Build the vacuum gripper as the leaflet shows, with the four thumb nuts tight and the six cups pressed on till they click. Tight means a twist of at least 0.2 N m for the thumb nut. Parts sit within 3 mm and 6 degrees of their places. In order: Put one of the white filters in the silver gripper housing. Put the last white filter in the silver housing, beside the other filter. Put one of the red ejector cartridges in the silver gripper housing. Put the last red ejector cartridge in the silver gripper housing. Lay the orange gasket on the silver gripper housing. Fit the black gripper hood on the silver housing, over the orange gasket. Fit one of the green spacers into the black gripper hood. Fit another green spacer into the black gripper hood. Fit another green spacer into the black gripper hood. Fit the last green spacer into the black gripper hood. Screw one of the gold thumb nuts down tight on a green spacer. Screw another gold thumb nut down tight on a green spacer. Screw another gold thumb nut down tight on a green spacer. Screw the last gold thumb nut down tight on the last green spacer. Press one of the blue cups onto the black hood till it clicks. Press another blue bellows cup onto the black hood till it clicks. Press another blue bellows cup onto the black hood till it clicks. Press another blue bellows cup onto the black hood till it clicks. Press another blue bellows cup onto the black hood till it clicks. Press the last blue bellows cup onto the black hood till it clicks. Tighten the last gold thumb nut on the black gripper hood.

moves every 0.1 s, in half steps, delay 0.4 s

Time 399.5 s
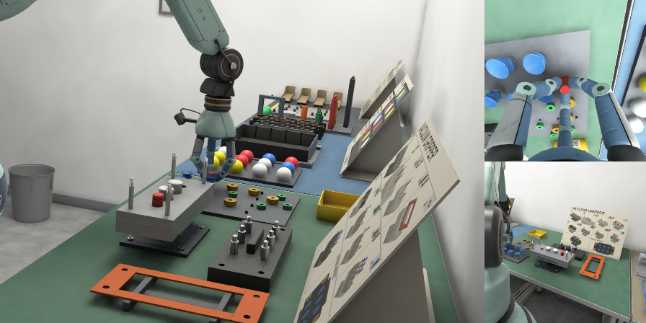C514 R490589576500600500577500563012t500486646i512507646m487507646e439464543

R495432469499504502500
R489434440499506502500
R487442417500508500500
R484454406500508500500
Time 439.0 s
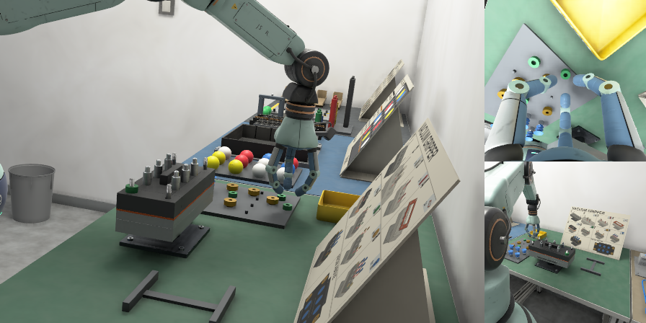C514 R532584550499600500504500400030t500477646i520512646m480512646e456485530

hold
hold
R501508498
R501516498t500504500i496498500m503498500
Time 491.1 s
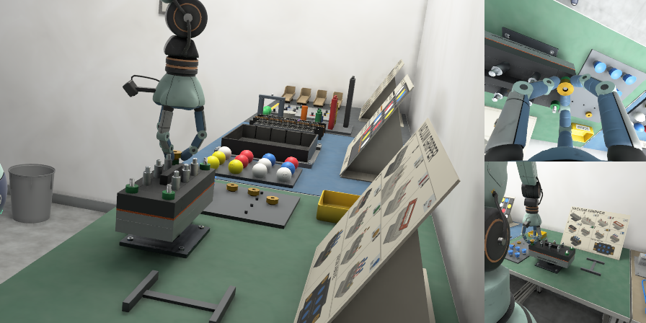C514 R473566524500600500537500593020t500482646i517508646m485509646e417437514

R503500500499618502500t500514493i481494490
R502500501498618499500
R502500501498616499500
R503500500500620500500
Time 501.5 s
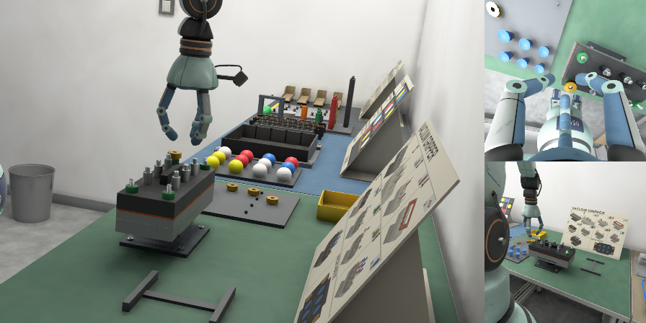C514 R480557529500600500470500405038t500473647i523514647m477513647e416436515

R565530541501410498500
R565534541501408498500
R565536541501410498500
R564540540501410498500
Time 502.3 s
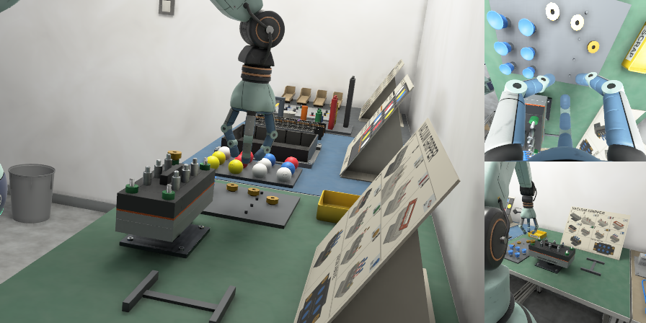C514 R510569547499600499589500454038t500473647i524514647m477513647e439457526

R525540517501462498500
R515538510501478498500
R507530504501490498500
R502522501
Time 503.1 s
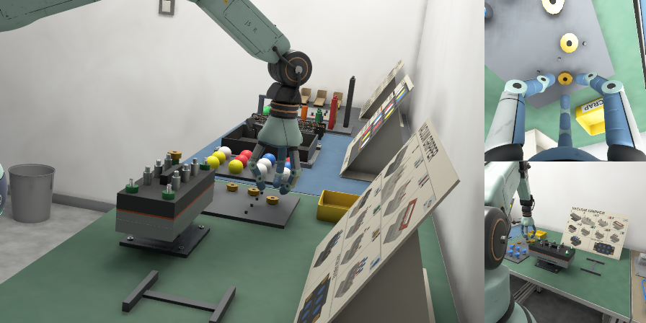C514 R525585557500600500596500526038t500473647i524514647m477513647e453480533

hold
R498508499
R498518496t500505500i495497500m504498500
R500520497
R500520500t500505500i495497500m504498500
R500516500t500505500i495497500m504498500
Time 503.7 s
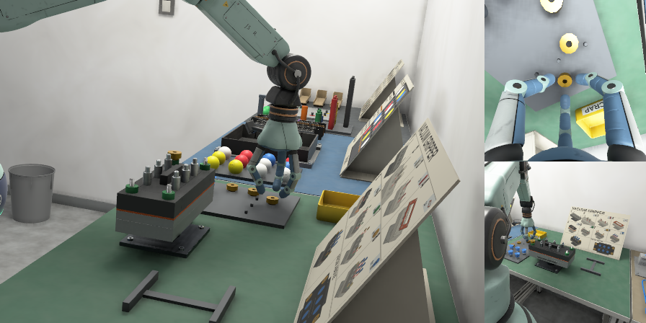C514 R525587557500600500597500526038t500473647i524514647m477513647e454481533

R500510500t500505500i495497500m504498500
R500504500t500505500i495497500m504497500
Rt500501500i499500500m502499500
Rt500505497i493496496m506496497
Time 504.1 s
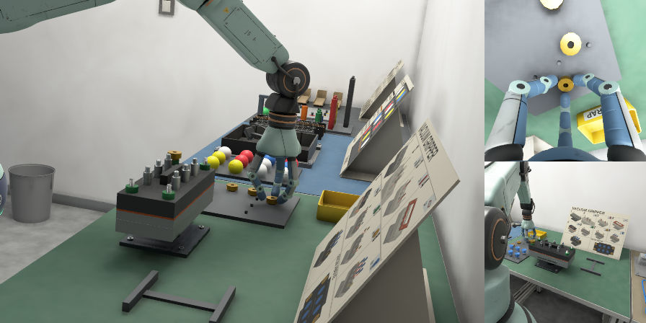C514 R525591556500600500597500526029t500478647i519511647m480511647e455483533

Rt500510495i487492492m512493493
Rt500512494i485491491m514492492
Rt500509496i488493494m511494494
R500498500
R500488500
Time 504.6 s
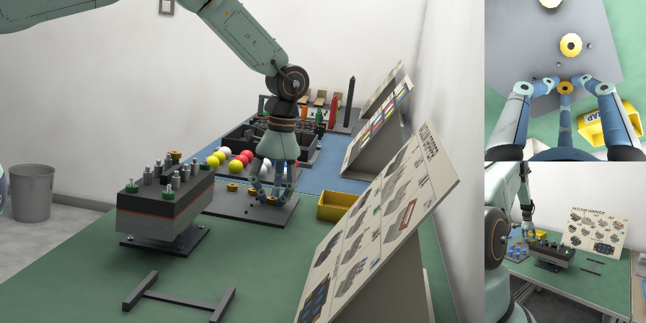C514 R525593556500600500597500526022t500481647i517510647m483510647e455484533

R500474497500498500500
R492458485500488500500
R481448467500476500500
R469444444500458500500
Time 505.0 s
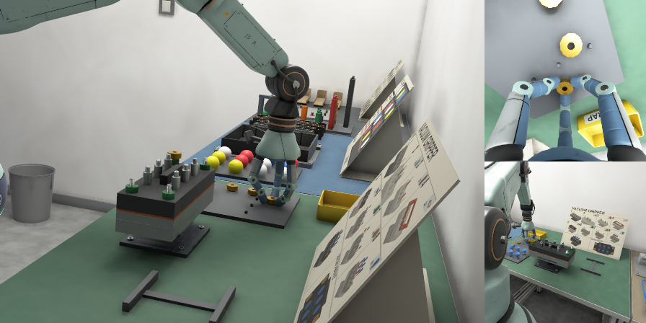C514 R525593556500600500597500526021t500482646i515509646m484510646e455484533

R460444425500444500500t500510496i488492494m512493494
R453450417500436503500t500511495i487491493m513492493
R452452412500432503500t500512494i485490491m515491492
R450454408499430502500t500513494i484490491
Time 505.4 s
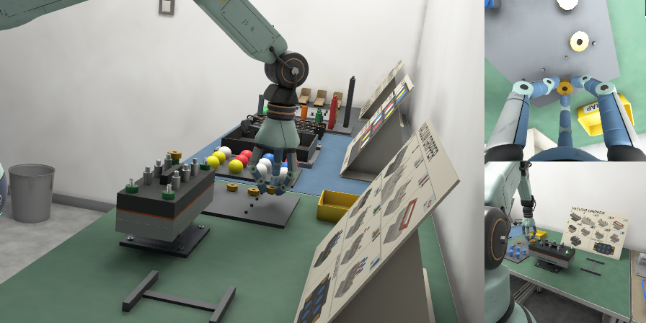C514 R523586554500600500595500532021t500482646i515509646m484510646e452476531

R450458408499432502500
R450460408500430500500
R449464407499428502500
R450466408499430502500
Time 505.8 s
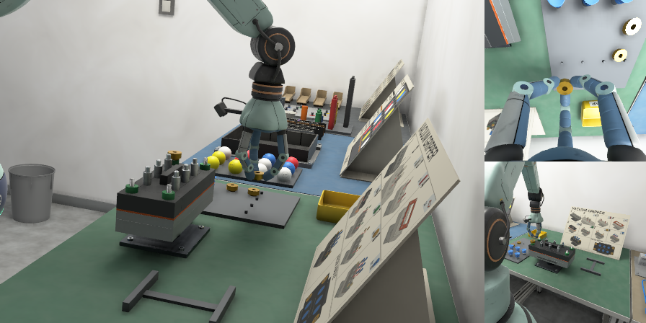C514 R513573535500600501567499574020t500482646i516509646m484509646e443460521

R450466405499430502500
R449470407499430502500
R449474407499428502500
R450478408499428502500
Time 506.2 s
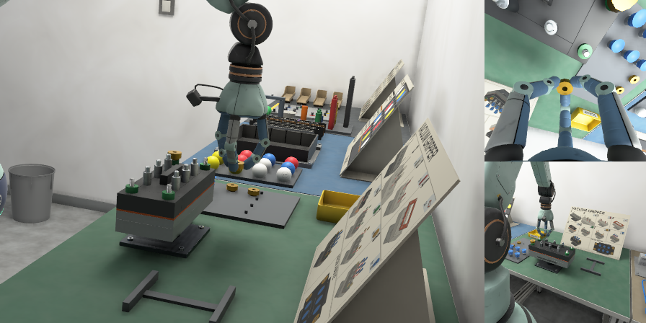C514 R501564515501600500520499598020t500482646i515509646m484509646e433448511

R452480410499430502500
R456488419500438500500
R463498433500448500500
R473510452499462502500
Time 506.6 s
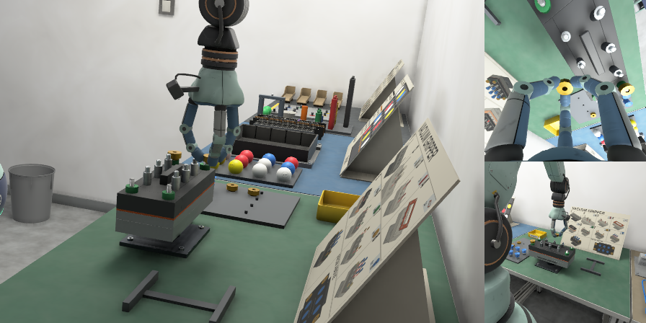C514 R490558494501600500467500594020t500482646i515509646m484509646e423441504

R482518466499474502500
R492522482499486502500t500511495i487492493m513492493
R497522495t500509497i489494495m511493495
R500516500
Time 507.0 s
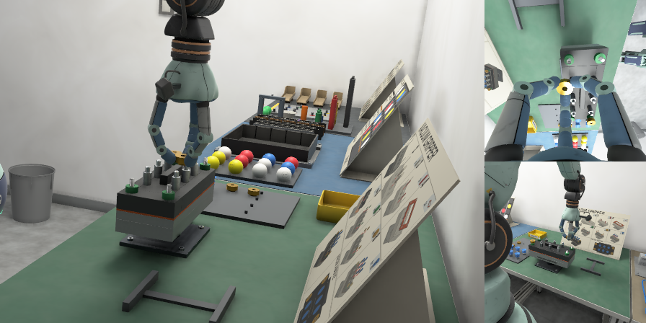C514 R480555476501600501428500569020t500482646i515509646m484509646e417438498

R502508501t500509496
hold
hold
hold
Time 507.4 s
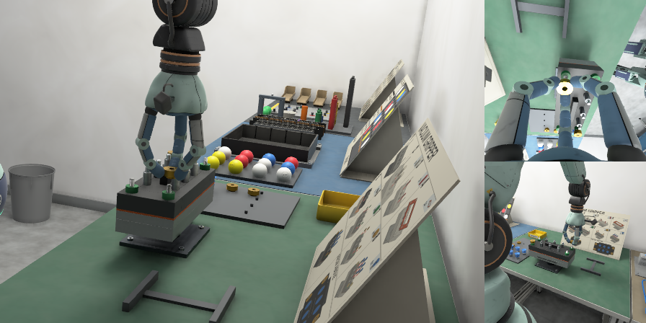C514 R478559471500600500419499559020t500482646i516509646m484509646e418439496

hold
R497502500
R497506500
R498508499
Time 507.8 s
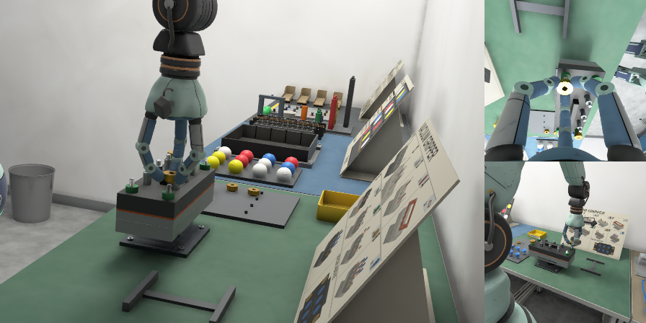C514 R478561472500600500420500559021t500482646i515509647m483509646e419439496

R500510500
R500512500
R500512500
R500508500
R500504500i489492494m511493494
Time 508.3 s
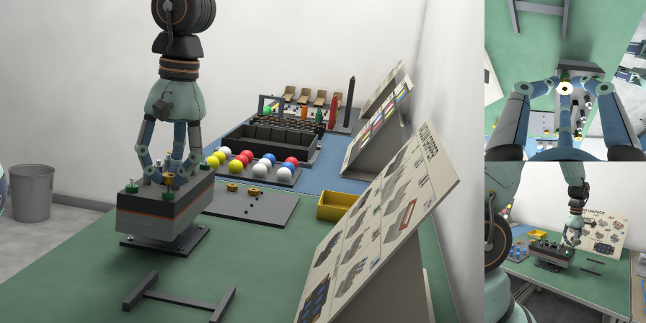C514 R477562472500600500420500559021t500482646i515509647m483509646e419440496

Rt500510495i487491493m513492493
Rt500511495i486490492m515491492
Rt500513494i484490491m516490491
hold
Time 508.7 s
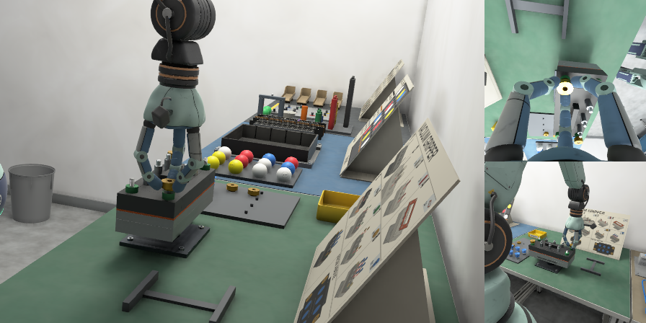C514 R477564471500600500420500559021t500482646i516510647m484510646e421441495

R500504500500528500500t500514494i482489490m518489490
R502504501500576500500t500514493m518489489
R502502501500608500500i482489489
R500502500500618500500i481489489
R500504500499618502500
R500502500499620502500
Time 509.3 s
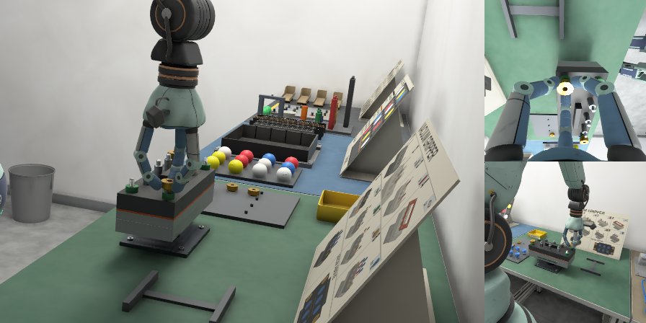C514 R477564472500600500430500571020t500483646i516509646m484510646e421441495

R500502500500618500500
R500504500500618500500m516487490
R501502498500618500500
R501502498500618500500
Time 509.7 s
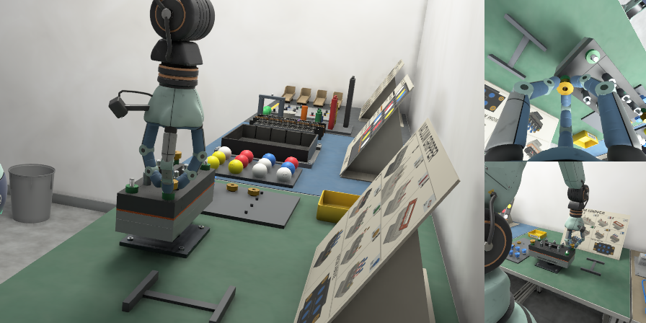C514 R477564472500600500511500599020t500483646i516508646m485510646e421441495

R501504498499620502500
R500502500499618502500
R500502500500618500500
R498504499500620500500t500515493i480491489m516487490
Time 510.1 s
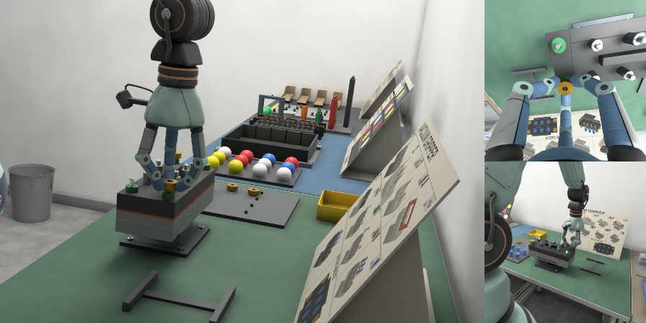C514 R477564472500600500584500554020t500482646i516508646m485510646e421440495

R498502499500616500500
R500502500499618502500
R500504500499618502500
R498502499500618500500
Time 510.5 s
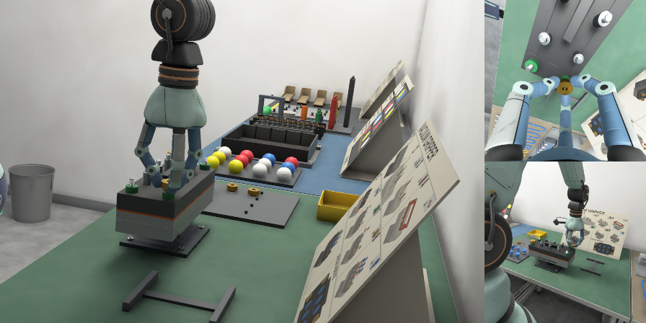C514 R478564472500600500594500466020t500482646i516508646m485510646e421441495

R498502499500618500500
R500504500499618502500
R500502500499618502500
R499502502499616502500i482489490
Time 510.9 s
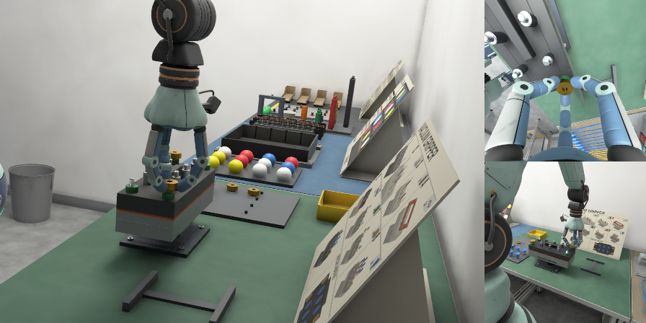C514 R478564472500600500532500405020t500482646i515509646m484509646e421441495

R499504502499616502500
R499504502500616500500
R500502500500618500500t500508497i490495496m508493496
R500502500499618502500t500501500i499500500m500499500
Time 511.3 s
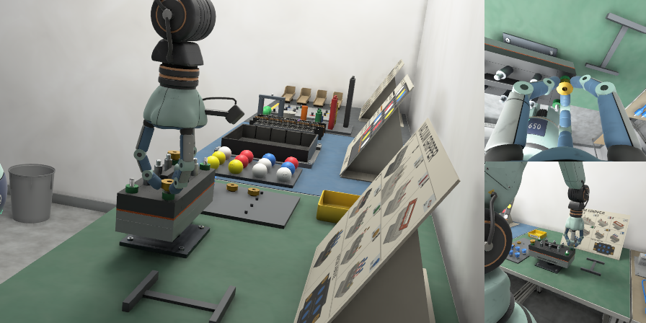C514 R478564472500600500446500416020t500482646i515509646m484509646e421441495

R502504501499590502500t500498500i502501500m498501500
R502504501500544500500t500496500i503502500m497502500
R500502500500512500500t500495500i503502500m496502500
R500500500m497501500
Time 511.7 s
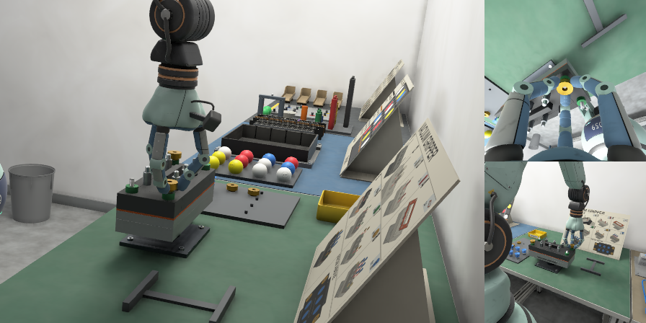C514 R477564471500600501401500489021t500482646i516509646m484510646e421441495

Ri502502500
R500500500500472500500t500499500i502501500m499500500
R500500500500426500500t500499500m499500500
R500500500500392500500
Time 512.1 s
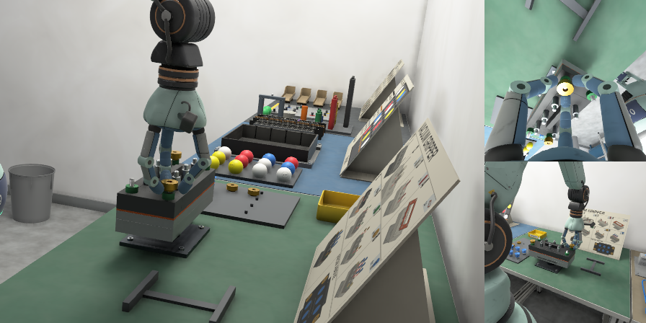C514 R477565472500600500402500520029t500477647i519511647m481512646e421441495

R500500500500384500500
R500500500501382498500
R500500500501382498500
R500500500500382500500
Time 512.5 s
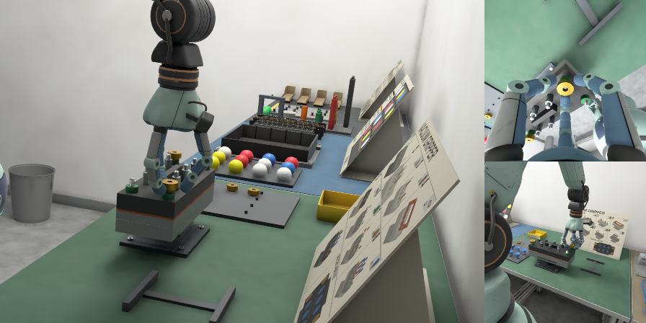C514 R477565472500600500401500483033t500476647i521512647m479512646e421441495

R500500500500382500500
R500500500502384501500
R500500500502382501500
R500500500501382498500
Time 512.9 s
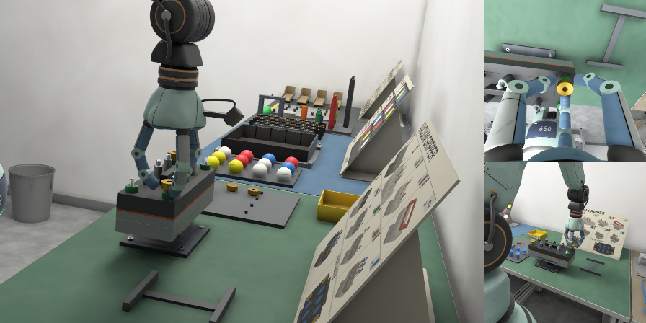C514 R477565472500600500452500412033t500475647i521512647m479512646e421441495

R500500500501382498500
R500500500500382500500
R500500500500382500500
R500500500502382501500
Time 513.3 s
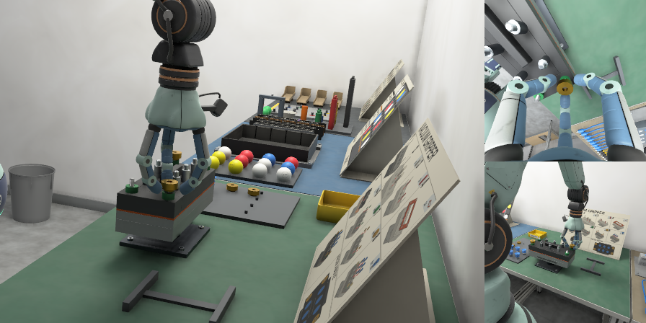C514 R478565472500600500539500408033t500475647i521512647m479512646e421441495

R500500500502382501500
R500502500501382498500
R500500500501380498500
R500500500500382500500
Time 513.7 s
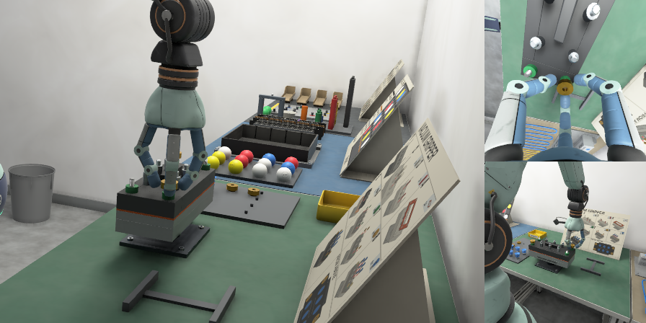C514 R477565472500600500593500462033t500475647i521512647m479512646e421441495

R500502500500382500500
R500500500500380500500
R500500500500382500500
R500500500500382500500
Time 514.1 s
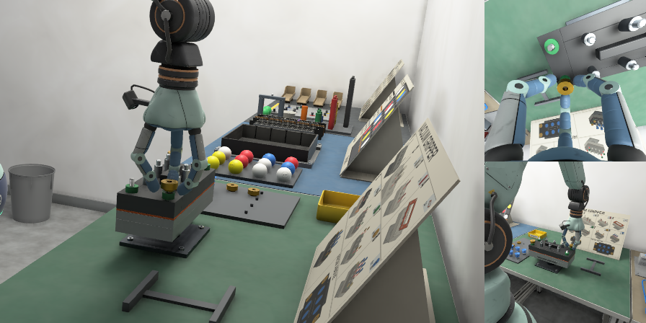C514 R478565472500600500581500558032t500475647i520512647m479512646e421441495

R500500500501382498500
R500500500501384498500t500505500i495498500m504498500
R500500500500382500500
R500500500500408500500t500505500i495497500m504498500
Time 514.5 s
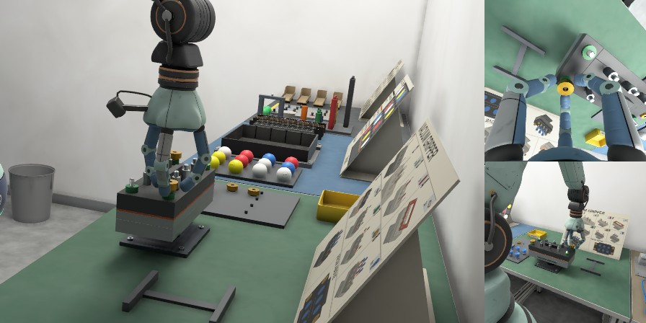C514 R478565472500600500504500600033t500475647i521512647m479512646e421441495

R500500500500458500500t500505500i495497500m504498500
Rt500501500i500499499m504498500
Rt500503499i496497498m503498499
Rt500508496i489493494m510494495
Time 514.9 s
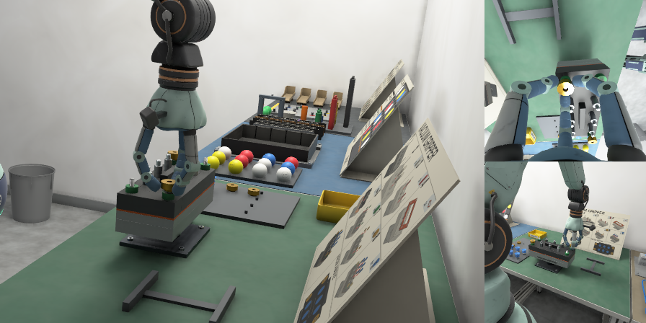C514 R478565472500600500426500568026t500480647i518511647m482511646e421441495

R500500500500526500500t500512494i485491492m513492492
R500500500500574500500t500511495
R500500500500608500500i486493493
R500500500500616500500t500511495i484493492m512492493
R500498500499618502500t500512494i482493491m514490492
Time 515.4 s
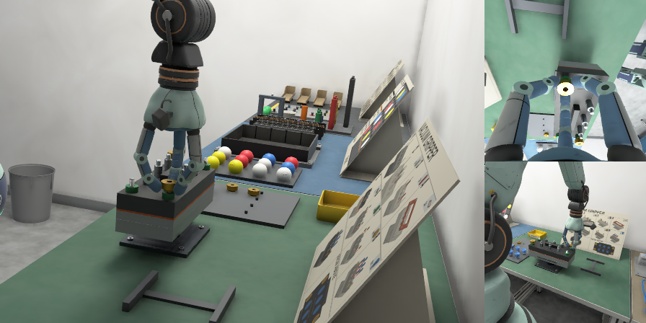C514 R478565472500600500420500560022t500481647i516510647m484509647e421441495

R500498500499618502500t500514494i481492490m516489491
R502500501500618500500t500514493i480491489m517489490
R502500501500618500500
R500498500499618502500i480492489
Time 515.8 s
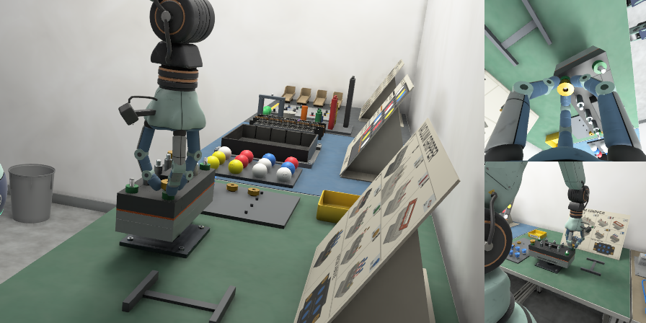C514 R477565472500600500478500598020t500482646i516508646m485510646e421441495

R500498500499618502500
R501500498498618499500
R501500498498618499500
R501498498500620500500
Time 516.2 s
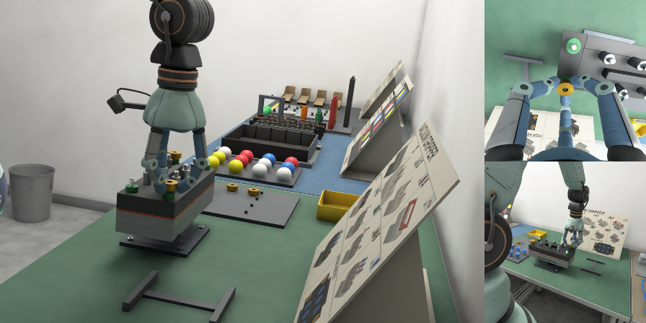C514 R477565472500600500563500578020t500482646i516508646m485509646e421441495

R501498498500618500500
R501500498500618500500
R501500498500618500500
R501498498499620502500
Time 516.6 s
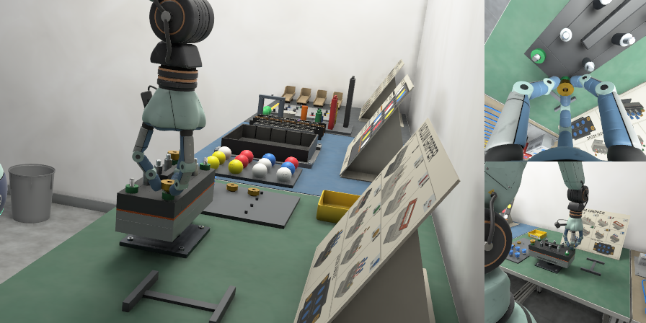C514 R477565472500600500600500500020t500482646i516508646m485509646e421441495

R500498500499618502500i480493490m517488490
R498500499500618500500
R498500499500620500500
R498498499499618502500
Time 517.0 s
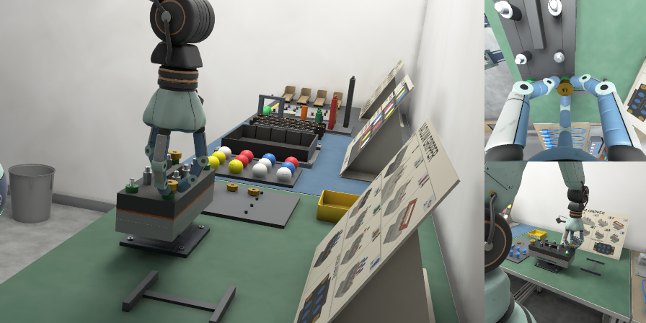C514 R477565472500600500571500429020t500482646i516508646m484509646e421441495

R498500499499618502500
R498500499497618500500
R499498502498618499500
R499500502500618500500t500508497i490496496m510494495
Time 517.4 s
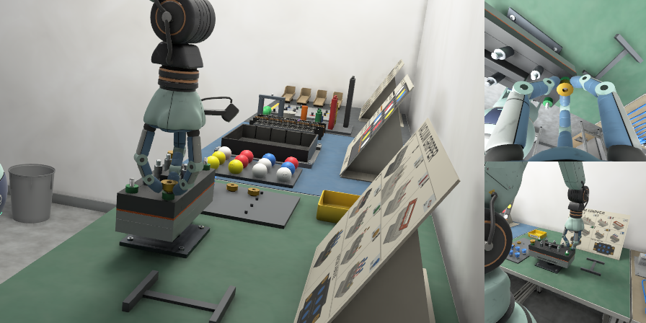C514 R478565472500600500477500403020t500482646i515509646m484509646e421441495

R499500502500618500500t500499500i499500500m500499500
R499500502499592502500t500498500i502501500m498501500
R500500500500542500500t500496500i503502500m496502500
R500500500500510500500t500495500i504504500m495503500
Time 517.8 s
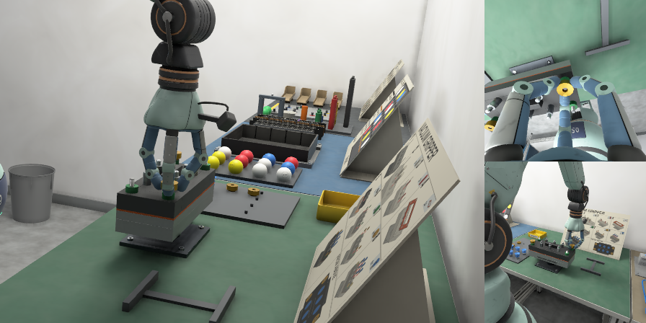C514 R478565472500600500410500457020t500482646i515509646m484509646e421441495

Ri504504499
Ri503502500m498502500
R502500501500474500500
R500500500500426500500
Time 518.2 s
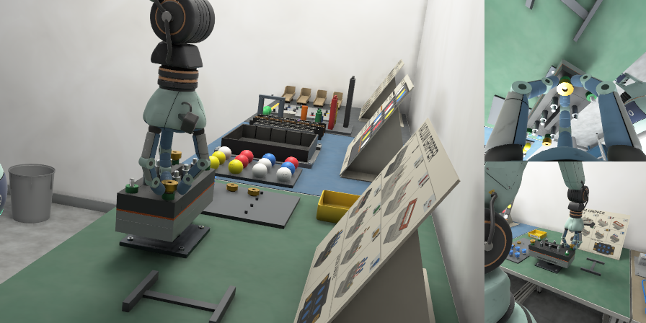C514 R477565472500600500402500519025t500479646i518509647m482510646e421441495

R500500500500392500500
R500500500501382498500
R500500500503382500500
R501500498502384501500
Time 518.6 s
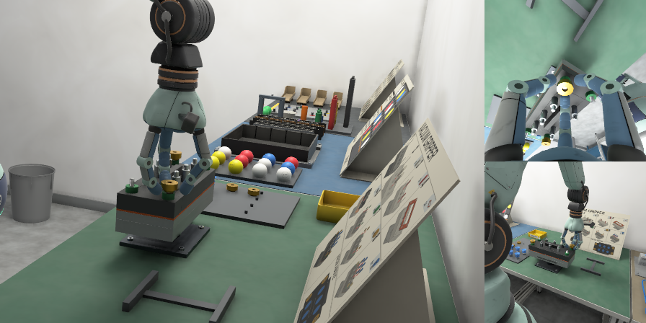C514 R477565472500600500401500512034t500475647i521513647m478512646e421441495

R501500498500384500500
R500500500501380498500
R499500502501382498500
R500500500500382500500
